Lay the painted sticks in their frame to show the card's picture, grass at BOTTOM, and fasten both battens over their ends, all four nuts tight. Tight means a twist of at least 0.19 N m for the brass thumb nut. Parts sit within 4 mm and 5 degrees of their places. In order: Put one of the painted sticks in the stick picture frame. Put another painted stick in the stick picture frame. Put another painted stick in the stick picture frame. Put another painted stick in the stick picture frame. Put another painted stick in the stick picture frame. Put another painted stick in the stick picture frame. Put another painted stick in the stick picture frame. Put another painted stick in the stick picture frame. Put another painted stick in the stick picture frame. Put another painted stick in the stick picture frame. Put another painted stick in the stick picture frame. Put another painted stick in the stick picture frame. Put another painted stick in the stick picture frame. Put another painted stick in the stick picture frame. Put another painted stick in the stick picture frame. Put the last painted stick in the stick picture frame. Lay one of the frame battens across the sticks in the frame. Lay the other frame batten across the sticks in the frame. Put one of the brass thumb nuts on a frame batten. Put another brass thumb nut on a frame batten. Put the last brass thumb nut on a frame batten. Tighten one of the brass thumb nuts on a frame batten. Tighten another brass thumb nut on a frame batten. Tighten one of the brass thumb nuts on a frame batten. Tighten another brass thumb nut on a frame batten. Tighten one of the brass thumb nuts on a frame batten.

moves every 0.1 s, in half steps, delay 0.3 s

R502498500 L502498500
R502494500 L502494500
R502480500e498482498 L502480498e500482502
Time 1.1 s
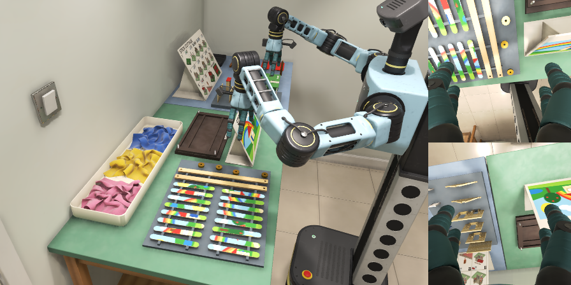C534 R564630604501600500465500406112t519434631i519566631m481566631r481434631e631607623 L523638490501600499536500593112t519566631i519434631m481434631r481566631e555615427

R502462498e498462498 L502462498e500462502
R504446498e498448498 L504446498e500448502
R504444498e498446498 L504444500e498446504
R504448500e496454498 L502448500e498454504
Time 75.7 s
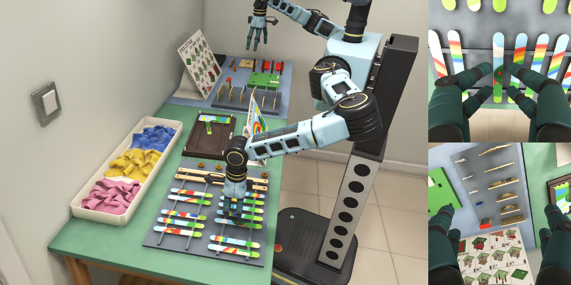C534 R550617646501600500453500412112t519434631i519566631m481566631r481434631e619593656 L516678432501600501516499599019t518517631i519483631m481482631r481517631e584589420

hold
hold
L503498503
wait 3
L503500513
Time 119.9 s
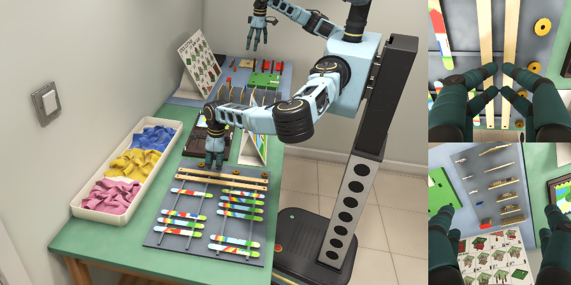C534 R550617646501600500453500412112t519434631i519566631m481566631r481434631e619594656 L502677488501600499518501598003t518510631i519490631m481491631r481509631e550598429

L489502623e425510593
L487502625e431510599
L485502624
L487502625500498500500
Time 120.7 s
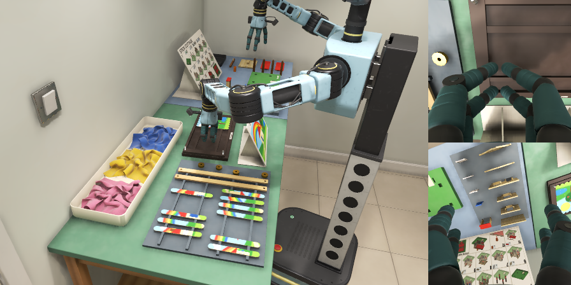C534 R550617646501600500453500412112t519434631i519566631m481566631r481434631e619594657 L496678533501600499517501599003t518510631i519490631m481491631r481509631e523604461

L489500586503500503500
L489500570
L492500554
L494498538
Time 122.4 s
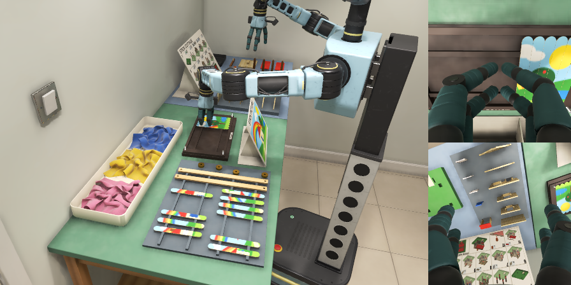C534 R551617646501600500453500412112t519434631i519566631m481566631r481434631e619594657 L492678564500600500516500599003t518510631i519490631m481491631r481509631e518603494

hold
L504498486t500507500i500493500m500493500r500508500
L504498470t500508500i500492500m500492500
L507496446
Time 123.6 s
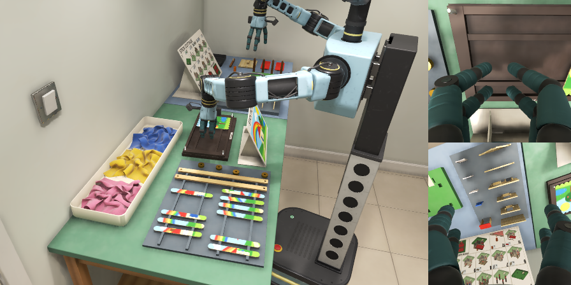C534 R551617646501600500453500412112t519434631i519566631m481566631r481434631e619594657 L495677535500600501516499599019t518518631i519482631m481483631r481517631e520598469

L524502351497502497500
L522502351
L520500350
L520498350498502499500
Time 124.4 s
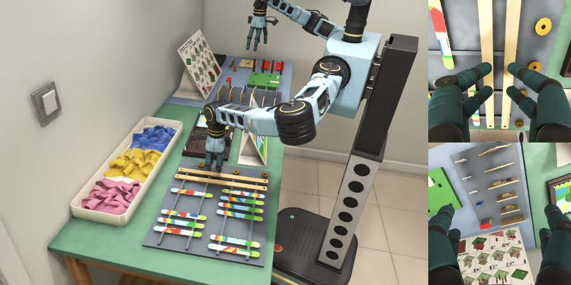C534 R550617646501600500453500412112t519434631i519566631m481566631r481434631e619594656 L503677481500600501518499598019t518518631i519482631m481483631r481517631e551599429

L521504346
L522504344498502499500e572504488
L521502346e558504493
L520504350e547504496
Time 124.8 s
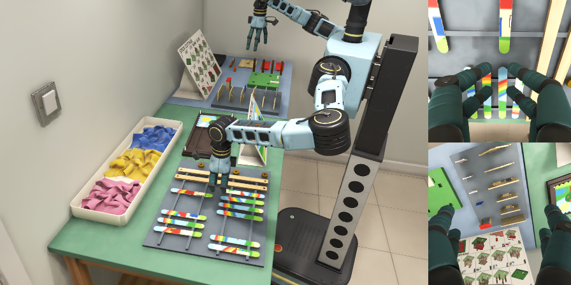C534 R551617646501600500453500412112t519434631i519566631m481566631r481434631e619594656 L506677454500600501518499598019t518518631i519482631m481483631r481518631e571600421

L521502356e532504498
L518500372e519500499
L517500393e508504500
L513500421496502501500
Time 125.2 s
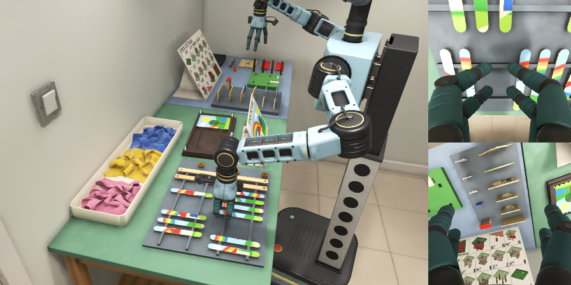C534 R551617646501600500453500412112t519434631i519566631m481566631r481434631e619594656 L510678427501600501519499598019t518518631i519482631m481483631r481518631e583601419

L509500444
L506498469
L504498486498500499500
hold
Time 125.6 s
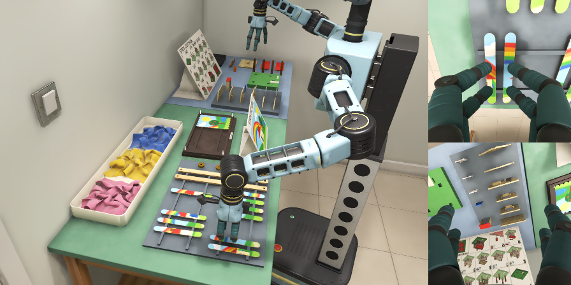C534 R550617646501600500453500412112t519434631i519566631m481566631r481434631e619594656 L512679409500600500520499598019t518518631i519482631m481483631r481518631e585601419

hold
hold
L504516501
L506534500
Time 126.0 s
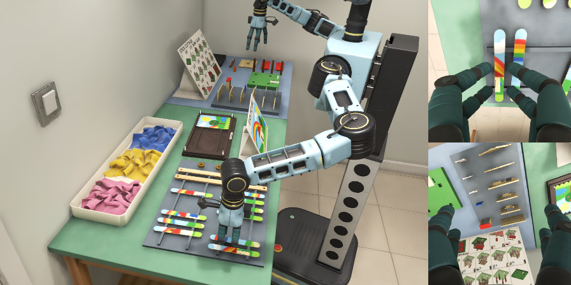C534 R550617646501600500453500412112t519434631i519566631m481566631r481434631e619594656 L513679406501600500520500598019t518518631i519482631m481483631r481518631e585601419

L505546497
L503544497
L502534499
L504524501
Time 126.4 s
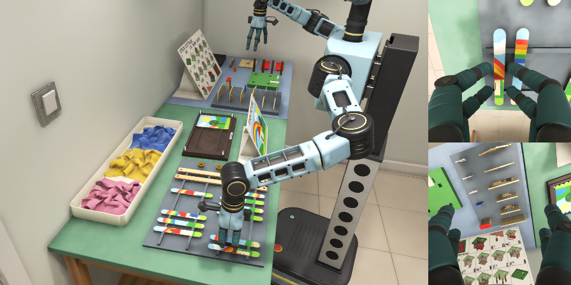C534 R550617646501600500453500412112t519434631i519566631m481566631r481434631e619594656 L513683406501600500520500598019t518518631i519482631m481483631r481518631e584602419

L503512503e500510500
Re498498499 Le500508500
hold
hold
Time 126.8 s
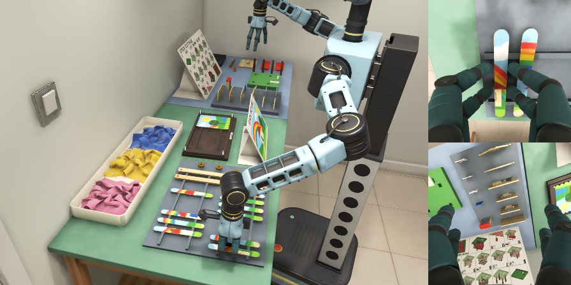C534 R550617646501600500453500412112t519434631i519566631m481566631r481434631e619594656 L513689405501600500520500598019t518518631i519482631m481483631r481518631e582602420

hold
Lt500494500i500505500m500504500r500496500
hold
L502498501r500496500
Lt500500499i500499500m500504500r500496500
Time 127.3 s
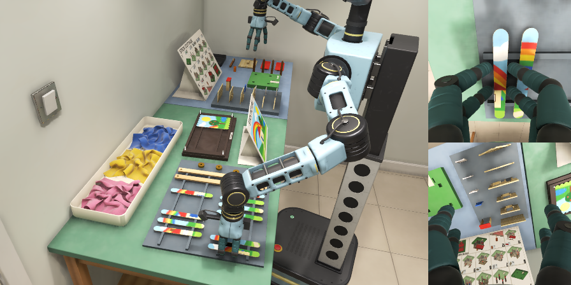C534 R550617646501600500453500412112t519434631i519566631m481566631r481434631e619593656 L513689405501600499520500598019t518518631i519482631m481483631r481518631e582603420

Lt500500499m500499500r500495500
Lt500494498i500508497m500506498r500494498
Lt500492498i500511497m500508497r500492497
L502494499
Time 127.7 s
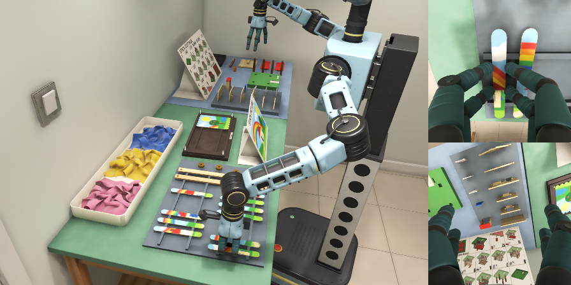C534 R550617646501600500453500412112t519434631i519566631m481566631r481434631e619593656 L513689405501600499520500598013t518514632i519485632m481486631r481514631e582603420

L502486499
L502478501t500496499i500506498m500505498r500496498
L502470501t500495498i500507497m500506498r500494497
L502476501i500508496m500507497r500493497
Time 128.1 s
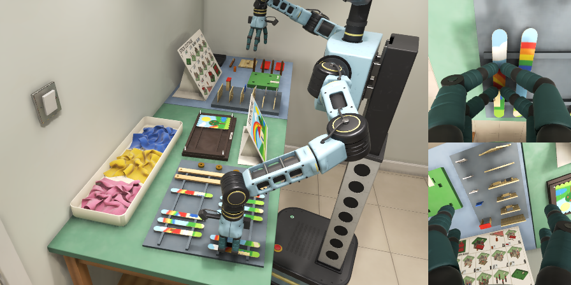C534 R551617646501600500453500412112t519434631i519566631m481566631r481434631e619593656 L513689405501600499520500598001t518508630i519491630m481491629r481508629e582603420

Lt500494497i500510495m500509496r500492496
Lt500493497i500511495m500510496r500491496
Lt500492496i500512494m500511495r500489495
Lt500491496i500513493m500512494r500488494
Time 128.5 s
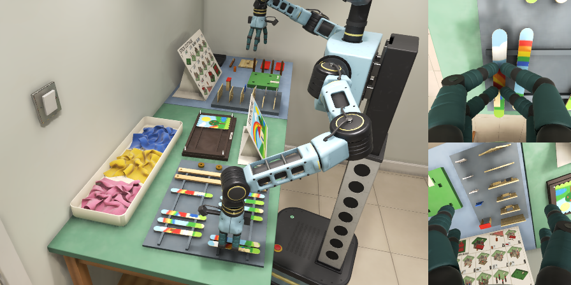C534 R550617646501600500453500412112t519434631i519566631m481566631r481434631e619593656 L513684405501600499520501598001t518508630i519491630m481491629r481508629e584602419

L503496503i500515493m500513494r500487494
L502490509t500490495i500516492m500514493r500486493
L501482519
L499478535i500515492
L496476553e506498500
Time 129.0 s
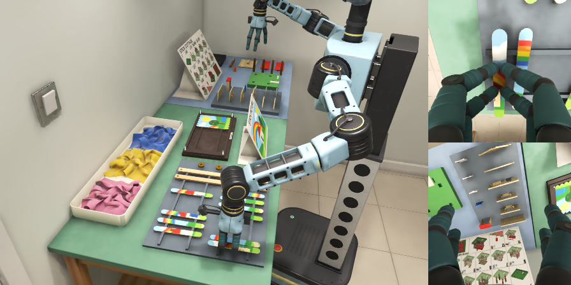C534 R550617646501600500453500412112t519434631i519566631m481566631r481434631e619593656 L513684405501600499520500598001t518508630i519491630m481491629r481508629e584602419

L494480575e500502500
L491482595
L488486611
L485488622
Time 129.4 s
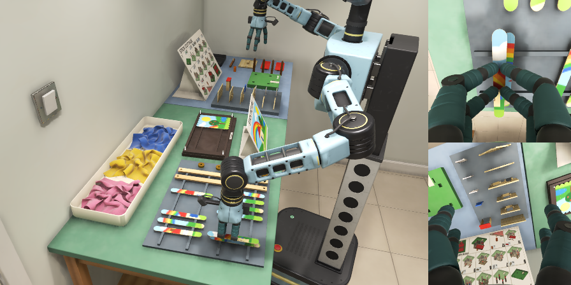C534 R550617646501600500453500412112t519434631i519566631m481566631r481434631e619593656 L513681411501600499520501598001t518508630i519491630m481491629r481508629e585601419

L484490628502498501500e460502503
L483490632e451504505
L483492632e440500508
L485494633e428498513
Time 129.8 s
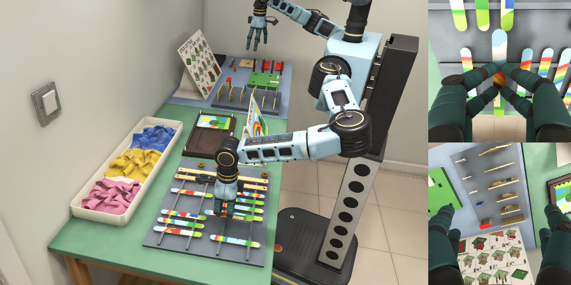C534 R550617646501600500453500412112t519434631i519566631m481566631r481434631e619593656 L509678433501600499520501598001t518508630i519491630m481491629r481508629e582600419

L485494633e420498520
L483492630e414498526
L483494630502498501500
L485496631
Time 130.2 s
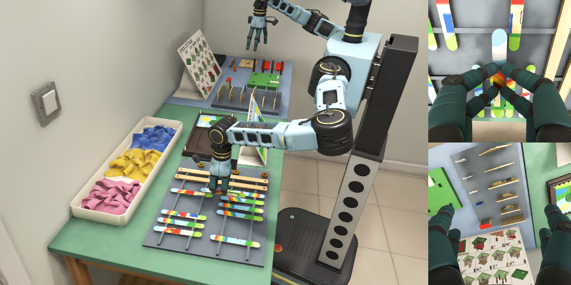C534 R550617646501600500453500412112t519434631i519566631m481566631r481434631e619594656 L506677457501600499519501598001t518508630i519491630m481491629r481508629e572600421

L487498631
L488500629
L489500632
L488498634e404490586
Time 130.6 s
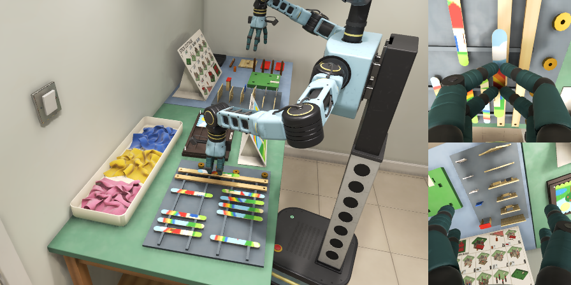C534 R550617646501600500453500412112t519434631i519566631m481566631r481434631e619594656 L502677481501600499518501598001t518508630i519491630m481491629r481508629e555599426

L487498631502498501500e412488594
L484498628
L483498630
L485500633
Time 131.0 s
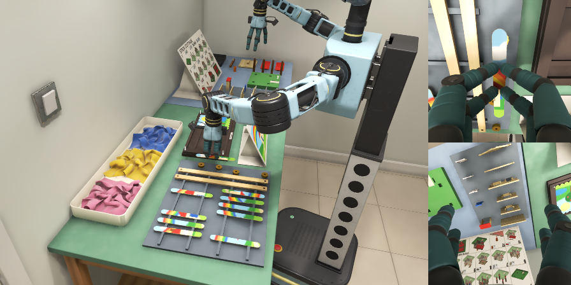C534 R550617646501600500453500412112t519434631i519566631m481566631r481434631e619593656 L499677505501600499518501598001t518508630i519491630m481491629r481508629e538598439

L486500633
L487502631502498501500
L485502624
L485500616
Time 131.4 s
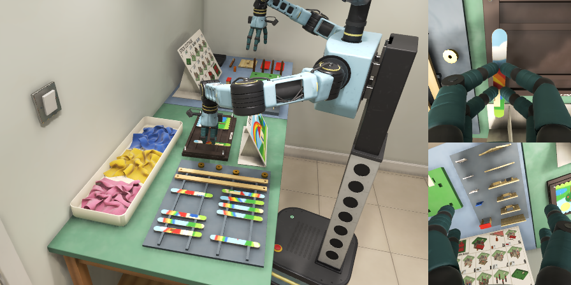C534 R550617646501600500453500412112t519434631i519566631m481566631r481434631e620593657 L496677529501600499517501599001t518508630i519491630m481491629r481508629e524597458

L487500600
L488500584
L490502566
L493500548
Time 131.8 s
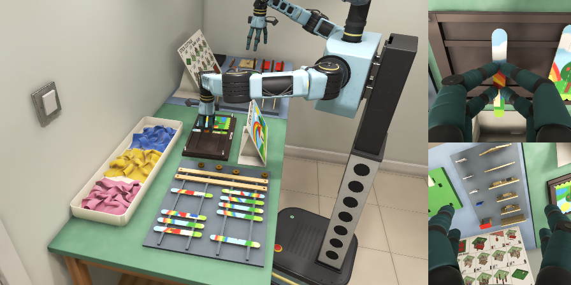C534 R551617646501600500453500412112t519434631i519566631m481566631r481434631e620593657 L493678551502600499516501599001t518508630i519491630m481491629r481508629e518599480

L495498528
L497498510
hold
hold
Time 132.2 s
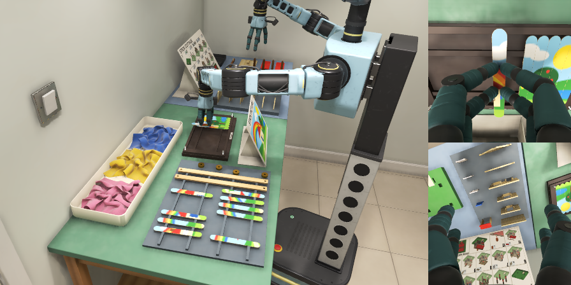C534 R551617646501600500453500412112t519434631i519566631m481566631r481434631e620593657 L491678563502600499516501599001t518508630i519491630m481491629r481508629e518601493

hold
hold
L499500496
hold
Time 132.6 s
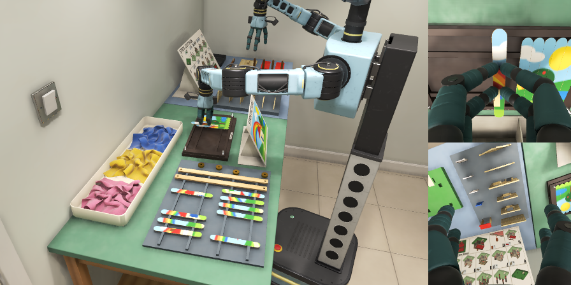C534 R551617646501600500453500412112t519434631i519566631m481566631r481434631e620593657 L491678564501600500516500599001t518508630i519491630m481491629r481508629e518601495

hold
hold
hold
L509508513508498510500
L516516525514498518500e499500496
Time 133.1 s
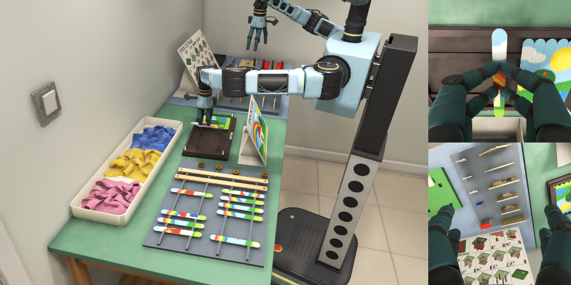C534 R551617646501600500453500412112t519434631i519566631m481566631r481434631e620593657 L491678563501600500516500599001t518508630i519491630m481491629r481508629e518601494

L520524524519498522500e499500489
L523524515520500518500
L519522505513500512500
L517518498507500506500
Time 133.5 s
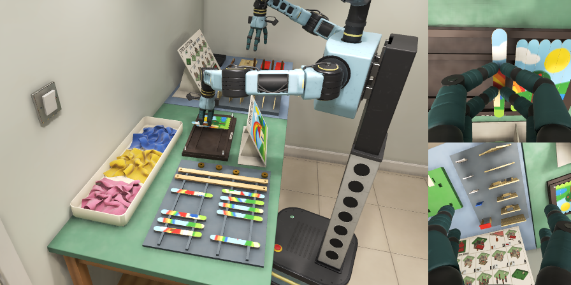C534 R551617646501600500453500412112t519434631i519566631m481566631r481434631e620594657 L492680566494600504515497599001t518508630i519491630m481491629r481508629e518601494

L513510497503500503500
L512504495
L510500494502500499500
L507500496503500497500
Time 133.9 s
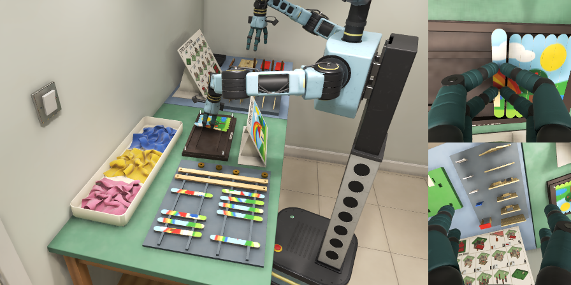C534 R551617646501600500453500412112t519434631i519566631m481566631r481434631e620593657 L495684568487598512515490598001t518508630i519491630m481491629r481508629e518602491

L505504497508502492500
L505508497509502488500i500516492
L503506497509502490500t500494498i500511495m500510496r500491496
L505502497t500501500i500502499m500501500r500500499
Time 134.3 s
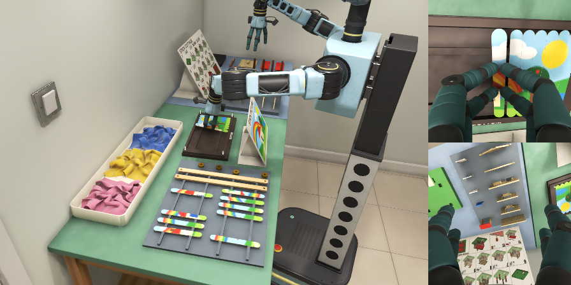C534 R550617646501600500453500412112t519434631i519566631m481566631r481434631e620593657 L496684568487598514516488598001t518508630i519491630m481491629r481508629e518602490

Lt500506501i500495501m500495501r500506501
Lt500507501i500493501m500493502r500507502
Li500493502r500507502
L501500498501500498500i500496501m500496501r500504501
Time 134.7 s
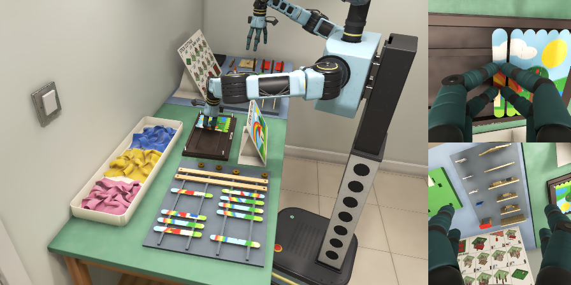C534 R550617646501600500453500412112t519434631i519566631m481566631r481434631e620593657 L496685567492598518516483597002t519509630i519491630m481491629r481509629e518604487

L497506497508502488500m500499500r500501500
L495510496514504479500
L496508499515504481500
L499504504511502489500
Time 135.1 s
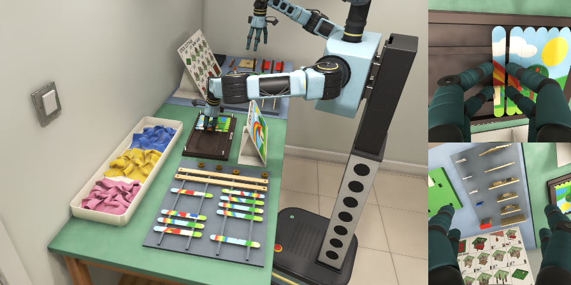C534 R551617646501600500453500412112t519434631i519566631m481566631r481434631e620593657 L497685567493598518516483597014t519515631i519485631m481485631r481515631e518604487

L500500506
L502500507
L503498505501500498500
hold
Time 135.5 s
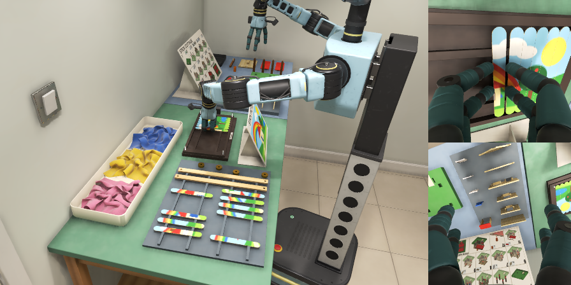C534 R550617646501600500453500412112t519434631i519566631m481566631r481434631e620593657 L496687568504596526515473595015t519515631i519485631m481485631r481515631e518607485

L503492497
L502486494
L501478490
L499472481
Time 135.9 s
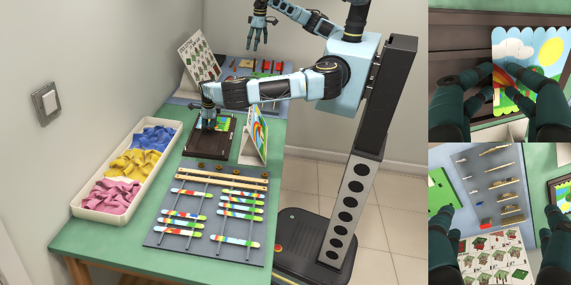C534 R551617646501600500453500412112t519434631i519566631m481566631r481434631e620593657 L496687569505596527515473595015t519515631i519484631m481485631r481515631e518607486

L497466460
L489466433
L484470400498500501500
L477476371496500501500t500502500i500498500m500498500r500502500
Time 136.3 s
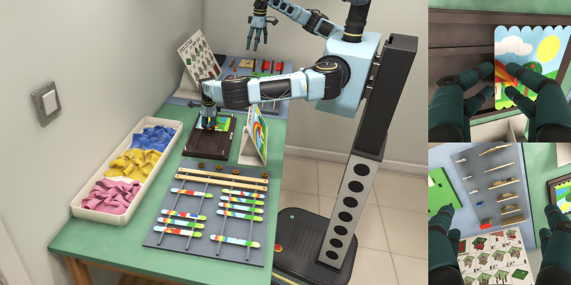C534 R551617646501600500453500412112t519434631i519566631m481566631r481434631e620593657 L496683567505596527515473595015t519515631i519484631m481485631r481515631e518606484

L474484354494500500500
L471492347492500500500e534484406
L471498347490500499500
L473498348489500501500r500501500
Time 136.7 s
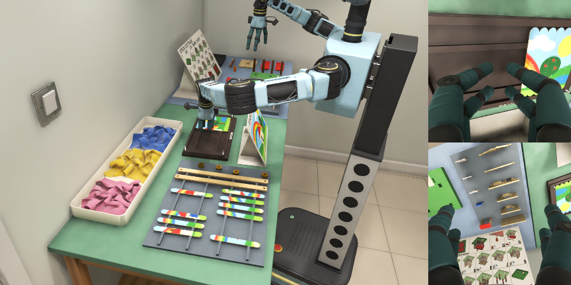C534 R551617646501600500453500412112t519434631i519566631m481566631r481434631e620593657 L492678548504597526515474595016t519516631i519484631m481484631r481516631e520602469

L475498348489500501500
L475496348489500501500
L476496344489500501500
L477498342489500501500
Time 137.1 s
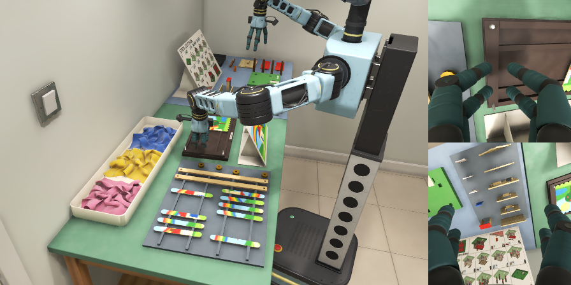C534 R550617646501600500453500412112t519434631i519566631m481566631r481434631e620594657 L487677521503598521515479597019t519517631i519483631m481483631r481517631e528600451

L477498342487500501500
L475500342487500501500
L472502343489500501500
L472504343489500501500
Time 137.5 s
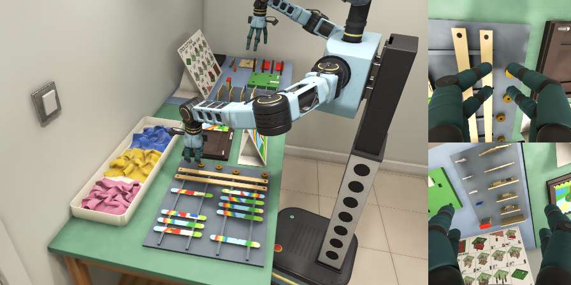C534 R551617646501600500453500412112t519434631i519566631m481566631r481434631e620594657 L483677493502599516515484598019t519517631i519483631m481483631r481518631e538599439

L476504346489500501500
L478502345489500501500
L478502347489500501500
L477504351489500501500
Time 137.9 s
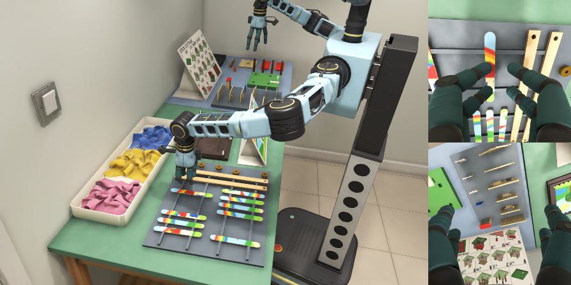C534 R550617646501600500453500412112t519434631i519566631m481566631r481434631e619594657 L478677464502600510515490598019t519517631i519483631m481483631r481518631e545599433

L478502369489500503500
L481500393489500503500
L486498422
L492500444493500502500
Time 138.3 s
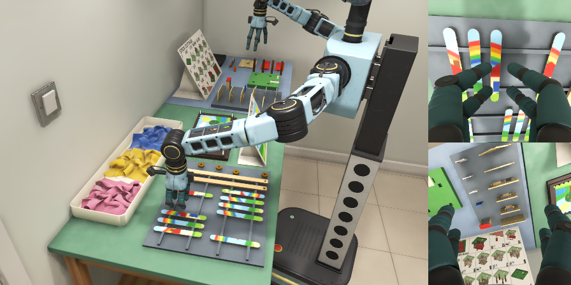C534 R550617646501600500453500412112t519434631i519566631m481566631r481434631e619594657 L473678437502600505515495599019t519517631i519483631m481483631r481518631e547599432

L496500470
hold
hold
hold
